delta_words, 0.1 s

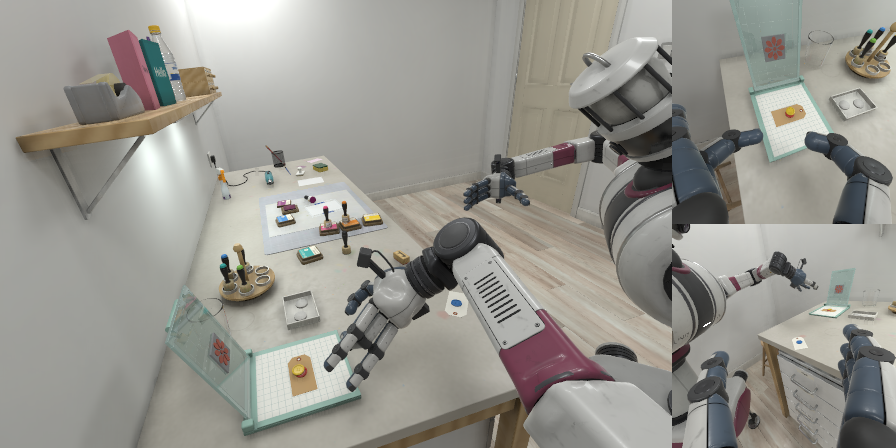R 411 380 839, -49 7 -87, -87 7 50, 126, tips 0 -75 145, 23 74 147, 0 74 147, -23 74 147. L -28 384 407, -79 60 12, 15 1 99, 43, tips 0 31 129, 23 -102 129, 0 -30 131, -23 -102 129. Camera 541, -5 43 90, 99 11 0

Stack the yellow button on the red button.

R right 0 tipaway 0 L right 10 up 5 near 3 tipleft 2 close 1t500500500i500500500m500500500r500500500
